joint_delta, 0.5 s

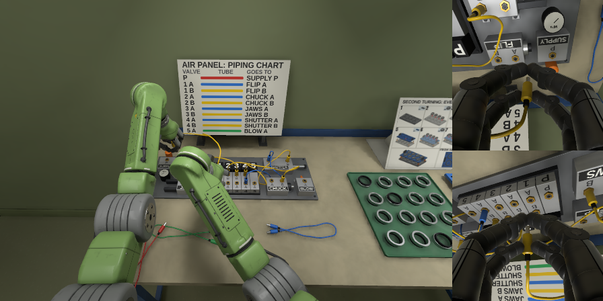R joints -38 5 48 66 14 -121 -2, 572 37 145, 52 -18 -83, 31 95 -1, 0, tips 18 -6 147, 18 6 148, -18 11 147, -18 -12 146. L joints 1 27 48 40 45 -124 -55, 689 200 179, 27 -3 -96, 13 99 1, 0, tips 18 5 146, 18 -7 146, -18 -12 147, -18 11 147. Torso joints 776. Base. Head 0 46. Camera 116 1 744, 70 0 -72, 0 -100 0

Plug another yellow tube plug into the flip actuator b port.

R501614422377442550591500t500506497i500489495m500492497r500507497 L502498496503497507494501t500497498i500505497m500508497r500492497 B500500500
